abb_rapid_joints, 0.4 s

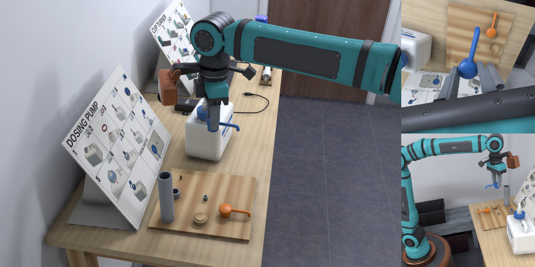R joints 3 3 87 1 90 -42, 685 -26 249, 0 1 -100, -64 77 1, 32. Camera 297 756 815, 39 -72 -57, -88 -47 -1
MoveAbsJ [2.6,2.7,87.4,0.6,89.7,-42.3], vmax, fine, tool0;
g_MoveTo 32.0;

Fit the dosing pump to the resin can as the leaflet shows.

MoveAbsJ [7.8,7.5,79.9,0.1,92.4,-44.7], vmax, fine, tool0;
g_MoveTo 22.0;
